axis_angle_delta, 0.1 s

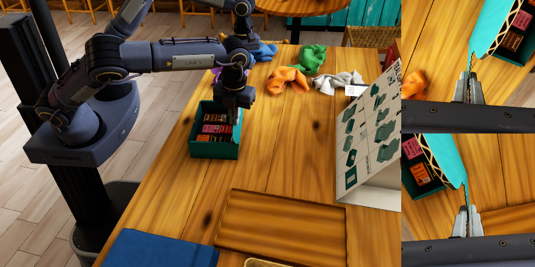R 594 -161 203, -3 7 -100, 95 -29 -5, 2. L 595 169 202, -3 -7 -100, -96 -29 4, 2. Base. Camera 679 -961 808, -18 76 -63, 98 17 -9

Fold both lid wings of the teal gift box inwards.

right position: -0.9 0.5 0.0; rotation: -0.05 -0.05 -1.00 9.6; gripper: 0.4
left position: -1.0 -0.3 0.1; rotation: 0.01 -0.04 1.00 9.6; gripper: 0.4
base: 0.0 0.0 0.0
